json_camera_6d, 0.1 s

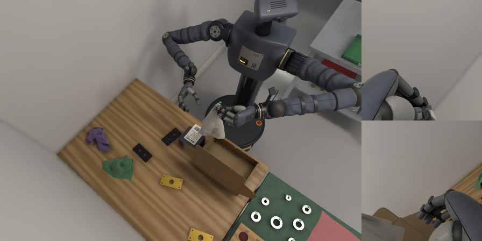R 59 -77 1237, 49 81 -33, -87 46 -18, 46, tips 15 16 124, 21 77 126, 4 77 125, -13 77 122, -28 79 109. L 160 -48 977, -86 -32 40, 51 -67 54, 0, tips 14 -45 125, 21 -51 126, 5 -50 126, -12 -47 122, -28 -48 109. Base. Camera 1386, -5 -44 -89
{"right": {"position": [0.059, -0.077, 1.237], "rotation": [-0.005, -0.377, -0.926, -0.870, 0.458, -0.181], "gripper": 0.046, "thumb": [0.015, 0.016, 0.124], "index": [0.021, 0.077, 0.126], "middle": [0.004, 0.077, 0.125], "ring": [-0.013, 0.077, 0.122], "little": [-0.028, 0.079, 0.109]}, "left": {"position": [0.160, -0.048, 0.977], "rotation": [-0.097, -0.664, -0.741, 0.505, -0.674, 0.538], "gripper": 0.000, "thumb": [0.014, -0.045, 0.125], "index": [0.021, -0.051, 0.126], "middle": [0.005, -0.050, 0.126], "ring": [-0.012, -0.047, 0.122], "little": [-0.028, -0.048, 0.109]}, "base": [0.000, 0.000, 0.000]}

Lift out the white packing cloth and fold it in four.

{"right": {"position": [0.059, -0.077, 1.236], "rotation": [-0.005, -0.377, -0.926, -0.870, 0.458, -0.181], "gripper": 0.046, "thumb": [0.015, 0.016, 0.124], "index": [0.021, 0.077, 0.125], "middle": [0.004, 0.077, 0.126], "ring": [-0.013, 0.077, 0.122], "little": [-0.027, 0.079, 0.109]}, "left": {"position": [0.160, -0.048, 0.977], "rotation": [-0.097, -0.664, -0.741, 0.505, -0.674, 0.538], "gripper": 0.000, "thumb": [0.018, -0.073, 0.113], "index": [0.019, -0.033, 0.118], "middle": [0.005, -0.042, 0.122], "ring": [-0.012, -0.048, 0.122], "little": [-0.028, -0.048, 0.109]}, "base": [0.000, 0.000, 0.000]}
